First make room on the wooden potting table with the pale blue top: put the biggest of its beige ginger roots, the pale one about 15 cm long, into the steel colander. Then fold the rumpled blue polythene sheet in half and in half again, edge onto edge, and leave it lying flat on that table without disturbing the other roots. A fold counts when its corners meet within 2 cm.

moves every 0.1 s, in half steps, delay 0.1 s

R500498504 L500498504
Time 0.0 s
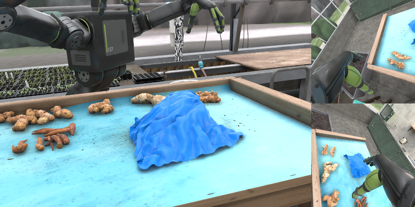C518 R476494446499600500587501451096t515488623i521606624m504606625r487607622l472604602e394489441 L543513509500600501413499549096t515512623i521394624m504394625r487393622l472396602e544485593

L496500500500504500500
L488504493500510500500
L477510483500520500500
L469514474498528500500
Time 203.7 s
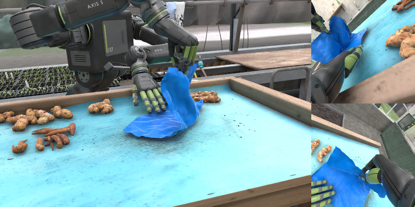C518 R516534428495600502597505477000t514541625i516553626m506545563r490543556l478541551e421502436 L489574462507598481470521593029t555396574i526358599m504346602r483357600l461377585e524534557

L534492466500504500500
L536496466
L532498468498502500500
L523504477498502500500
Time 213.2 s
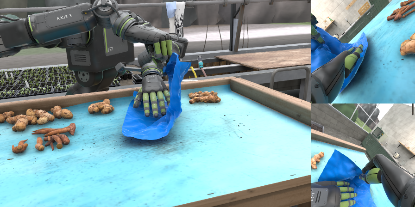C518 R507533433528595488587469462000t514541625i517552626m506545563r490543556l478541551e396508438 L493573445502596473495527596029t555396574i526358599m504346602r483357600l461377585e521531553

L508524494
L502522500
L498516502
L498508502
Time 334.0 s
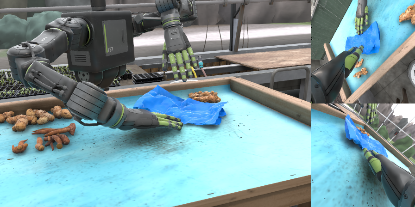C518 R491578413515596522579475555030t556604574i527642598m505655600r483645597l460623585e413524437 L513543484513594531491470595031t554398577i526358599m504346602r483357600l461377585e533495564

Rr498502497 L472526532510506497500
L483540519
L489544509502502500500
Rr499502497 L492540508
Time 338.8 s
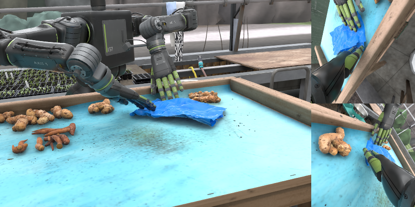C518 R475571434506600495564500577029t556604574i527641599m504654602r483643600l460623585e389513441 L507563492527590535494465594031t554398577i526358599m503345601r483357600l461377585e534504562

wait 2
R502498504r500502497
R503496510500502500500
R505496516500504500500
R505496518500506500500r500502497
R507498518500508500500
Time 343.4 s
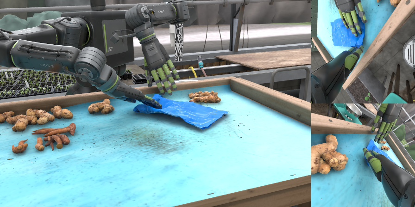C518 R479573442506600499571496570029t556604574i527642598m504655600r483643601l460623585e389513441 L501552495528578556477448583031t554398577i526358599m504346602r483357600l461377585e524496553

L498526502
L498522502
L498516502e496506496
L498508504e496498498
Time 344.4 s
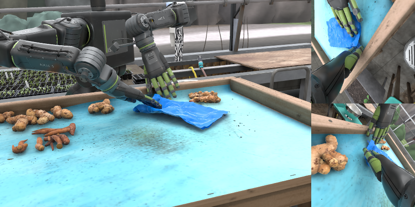C518 R479572442506600499571496570029t556604574i526642598m504655600r482642601l460623585e389514441 L501558494529578555477450583030t554398577i526359599m504346602r483357600l461377585e524499552

R498490502494500502500
R500488506494502504500
R502488508494502502500r500503497
R505492510496502502500 Li504500500
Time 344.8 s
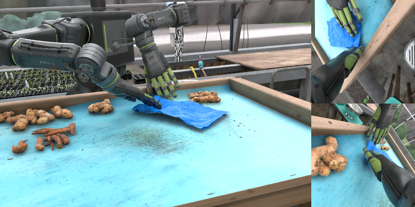C518 R478571442505600496572499570029t556604574i526642599m504654602r482642601l460623585e388513441 L501558494529578555477450583030t554398577i527359600m504346602r483357600l461377585e524499552

R507494514498504500500
R509496517500506500500r500502497 Li503499500
R507498516r500502497
R507504512502502498500 Li502499499
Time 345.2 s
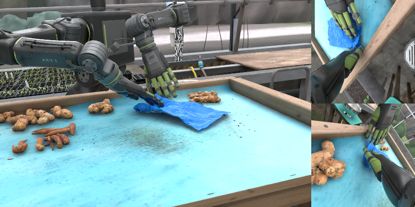C518 R480570444504600495574500567028t556604574i526641599m504654602r483644599l460623585e389513441 L501558494529578555477450583030t554398577i527359600m504346602r483357600l461377585e524499552

R504508508504502498500r500502497 Li502497496
R502510504504502498500
R500510504504500498500 Li502497496
Rr500502497
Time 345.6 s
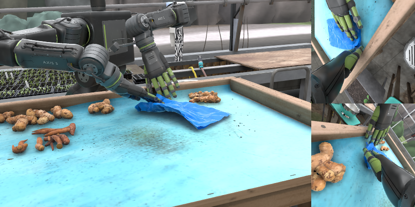C518 R481572446506600498575497566029t556604574i526642599m504654601r483643600l460623585e389514441 L501558494529578555477450583030t554398577i526359600m504346602r483357600l461377585e524499552

R500504502 L500500502
L500494504
L502486506
L504478508i501497496
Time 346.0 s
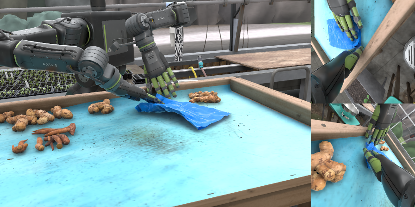C518 R481573446507600499574495567029t556604574i527642599m504655601r483643600l460623585e389514441 L501557495529578556477449583031t554398577i527358599m504346602r483357600l461377585e524499552

L504470508i499496496
L508462508i499497496
L512454509i499499499
L510460507i499503503
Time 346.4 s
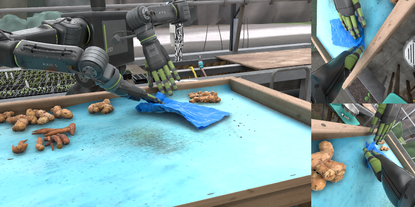C518 R481573446507600499574495567029t556604574i527642599m504655600r483643601l460623585e389514441 L503551496529578556477448583032t554398577i527355595m504346602r483357600l461377585e524496553

L506472504
L504484504
hold
hold
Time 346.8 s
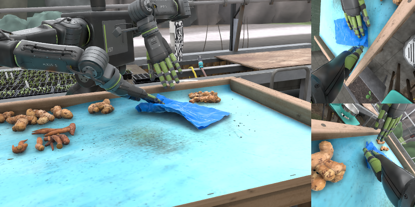C518 R481573446507600499574495567029t556604574i527642599m504655600r483643601l460623585e389514441 L504546496529578556477448583030t554398577i526358599m504346602r483357600l461377585e525493555

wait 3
L500500500500504502500
L502500496498512504500
L507500490496520506500
L509500486496526508500
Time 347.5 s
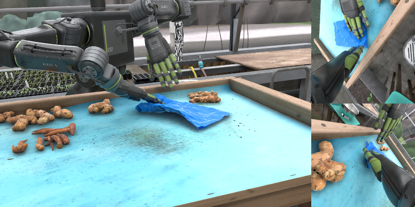C518 R481573446507600499574495567029t556604574i527642599m504655600r483643601l460623585e389514441 L504546495530579554483449584030t554398577i526358599m504346602r483357600l461377585e525493555

L509504486496528508500
L507512488496524506500
L502522494496514504500
L502528500
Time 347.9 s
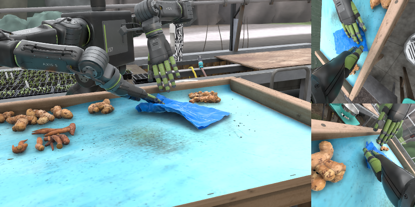C518 R481573446507600499574495567029t556604574i527642599m504655600r483643601l460623585e389514441 L506548492535582546501451587030t554398577i526358599m504346602r483357600l461377585e528496557

L502528506
L500526508e502508500
L501524510
L503522510
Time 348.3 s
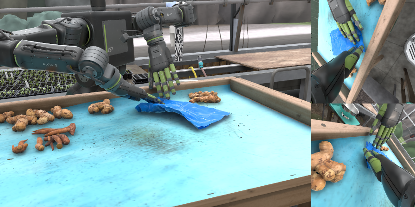C518 R481573446507600499574495567029t556604574i527642599m504655600r483643601l460623585e389514441 L506555492535582545502451587030t554398577i526358599m504346602r483357600l461377585e529499557

L501520510
R498500502 L500516508
R498492502
R498484502
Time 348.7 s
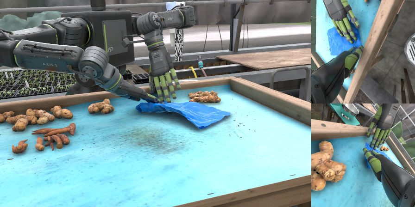C518 R481573446507600499574495567029t556604574i527642599m504655601r483643601l460623585e389514441 L507559493535583544502452588030t553397577i526358599m504346601r483357600l461377585e530501558

R498474500
R496464498r499502497
R494458494
R491458487502500500500
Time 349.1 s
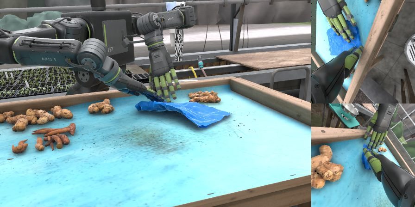C518 R480567445506600499574496567029t556604574i527641599m505654602r483642602l460623585e388513441 L507559493535583544502452588030t553397577i526358599m504346601r483357600l461377585e530501559

R486468473508498500500r500503497
R480480459512496501500
R481490453516494501500
R481492455516492499500r500502497
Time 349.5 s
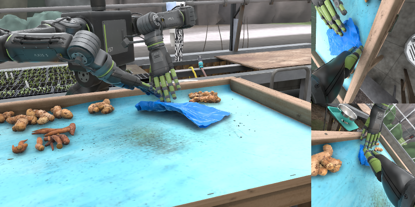C518 R477561438506600505573492568029t556604574i527641599m505654602r483644599l460623585e388512441 L507559493535583544502452588030t553397577i526358599m504346601r483357600l461377585e530501559

R484494465512494499500r500502497
R489496479506498500500
R494496492502498500500r500502497
hold
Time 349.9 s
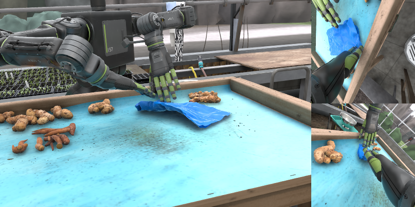C518 R475561431506599514571486570029t556604574i527641599m505654602r483643600l460623585e391513440 L507559493535583544502452588030t553397577i526358599m504346601r483357600l461377585e531501559

R500498502500500500500
Rr499502497
hold
R508500502
R518502499502502500500r500503497
R532506496502504500500
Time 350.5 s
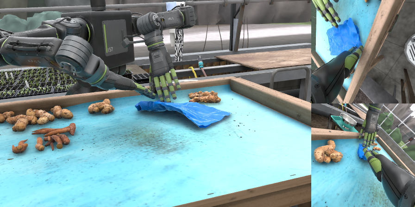C518 R475561431506599514570486570029t556604574i527641599m505654602r483642602l460623585e392514440 L507559493535583544502452588030t553397577i526358599m504346601r483357600l461377585e531501559

R542512494502504500500
R536522494502504500500r500502497
R522530495r500502497
R506534498
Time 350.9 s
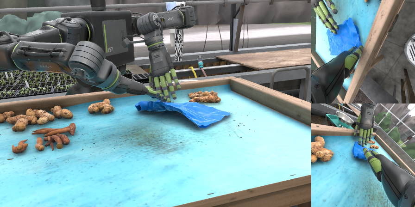C518 R483564429506599516572485567029t556604574i527641599m505654602r483644599l460623585e399517438 L507559493535583544502452588030t553397577i526358599m504346601r483357600l461377585e531501559

R498532498r500502497
R494530498
R496528500
R498522502
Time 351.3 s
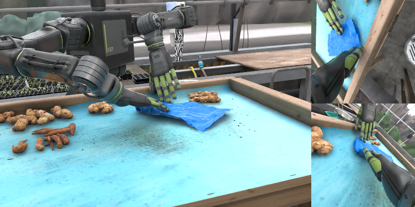C518 R483572428506599516572484567029t556604574i527641599m505654602r483643600l460623585e400519438 L507559493535583544502452588030t553397577i526358599m504346601r483357600l461377585e531501559

R498516502r500502497
R498508502
Rr499502497
R498492502
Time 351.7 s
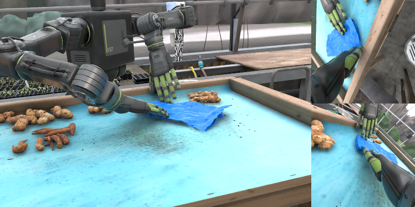C518 R483575428508598516572483567029t556604574i527642599m505654601r483644599l460623585e400520438 L507559493535583544502452588030t553397577i526358599m504346601r483357600l461377585e531501559

R498478504r499502497
R498458504
R494446508500498502500r500502497e496480498
R479456525500488500500
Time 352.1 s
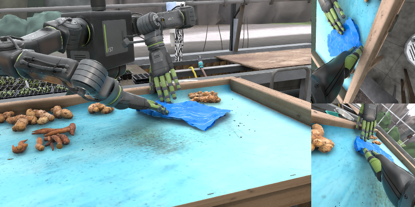C518 R483571428507598516572484567029t556604574i527641599m505654602r482643600l460623585e400519438 L507559493535583544502452588030t553397577i526358599m504346601r483357600l461377585e531501559

R462480540500480500500
R462506538500482500500r500503497
R472522526500488500500
R483532513
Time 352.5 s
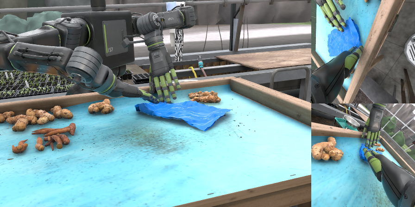C518 R477567434505599516565484575029t556604574i527641599m505654602r483643600l460623585e395516439 L507559493535583544502452588030t553397577i526358599m504346601r483357600l461377585e530501559

R488534503500498500500r500502497
R492530500r500502497
R496522500
R498514502r500502497
